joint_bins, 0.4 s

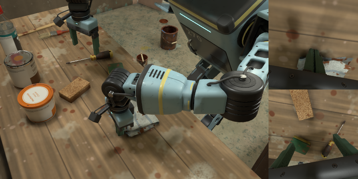R joints 142 33 -96 88 -75 95 -147, 558 -171 152, 0 -1 -100, 38 -93 1, 100. L joints 128 27 -100 81 95 -82 48, 597 149 14, 1 -1 -100, -9 -100 1, 2. Torso joints 306. Camera 824 600 672, -39 -62 -68, -85 53 0

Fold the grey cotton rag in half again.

128 128 128 129 128 128 128 231 132 141 137 138 137 126 133 4 128
